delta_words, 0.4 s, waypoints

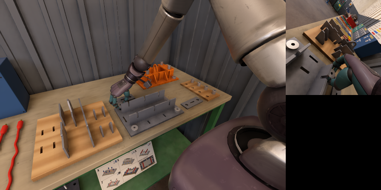R -110 409 517, -10 98 17, -86 0 -50, 22, tips 15 26 124, 24 63 125, 6 62 125, -10 43 56, -22 42 51. Base. Camera 434, 0 56 83, 100 -1 0

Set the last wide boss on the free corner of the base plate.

R down 10 away 1 cw 1 close 15t501512497i499493498m500496498r500500500l501500500 B500500500
